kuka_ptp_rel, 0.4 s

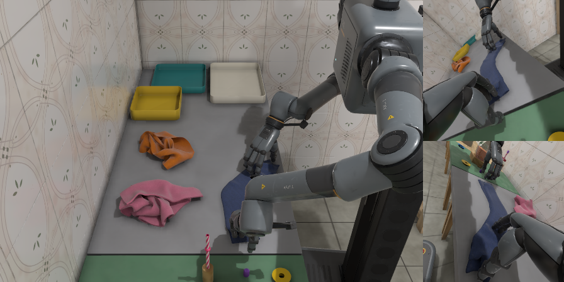R joints -15 32 -51 124 6 -52 1, 316 -26 844, 1 0 -100, 61 79 1, 90, tips 17 -7 124, 28 99 125, 6 101 125, -17 94 121. L joints 9 89 -50 114 116 -32 -76, 360 326 859, 0 -1 -100, -27 96 -1, 36, tips 17 -21 123, 26 -73 125, 6 -73 125, -15 -73 121. Torso joints 780. Base. Camera 379 1099 1734, 8 -81 -58, -99 -10 0

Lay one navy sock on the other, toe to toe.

R: PTP_REL {A1 0.53, A2 -0.55, A3 -0.06, A4 0.89, A5 -0.21, A6 -1.67, A7 0.51}
R: GRIP(91.9)
R: SET_thumb({thumb_x -0.1, thumb_y -1.1, thumb_z -0.6})
R: SET_index({index_x 0.1, index_y 1.9, index_z 0.0})
R: SET_ring({ring_x -1.4, ring_y 6.4, ring_z 0.0})
L: PTP_REL {A1 3.43, A2 4.42, A3 3.12, A4 4.98, A5 -0.03, A6 -2.13, A7 7.80}
L: GRIP(35.6)
